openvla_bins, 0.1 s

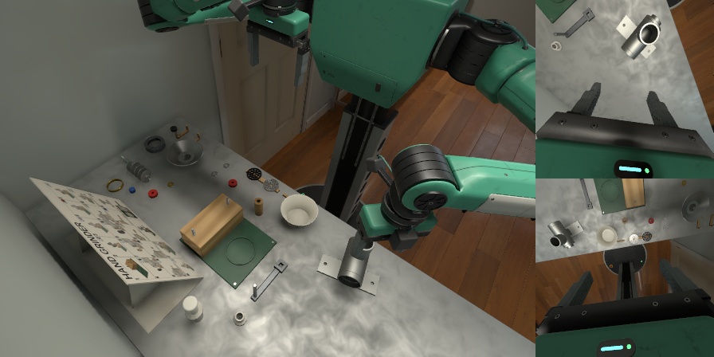R 17 -233 648, -2 63 78, -77 -50 39, 110. L 212 132 582, -1 64 77, 99 -9 9, 76. Base. Camera 864, 2 -63 -77

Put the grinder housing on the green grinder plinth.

128 128 128 128 128 128 255 133 128 147 128 108 105 176 128 128 128
